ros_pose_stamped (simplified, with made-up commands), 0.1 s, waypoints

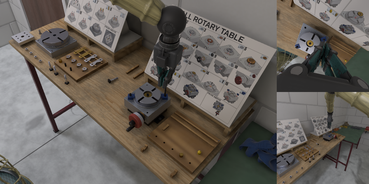R 740 -592 1043, 0 0 -100, 15 -99 0, 4. Base. Camera 181 -946 1650, 53 45 -71, 65 -76 0
pose: {position: {x: 0.7396, y: -0.5920, z: 1.0430}, orientation: {x: -0.997, y: -0.074, z: 0.002, w: 0.001}}
gripper: {position: 0.0040}
base: {forward: 0.0000, left: 0.0000, turn_left: 0.000}

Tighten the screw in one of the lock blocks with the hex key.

pose: {position: {x: 0.7422, y: -0.5982, z: 1.0437}, orientation: {x: -0.958, y: -0.286, z: 0.001, w: 0.001}}
gripper: {position: 0.0000}
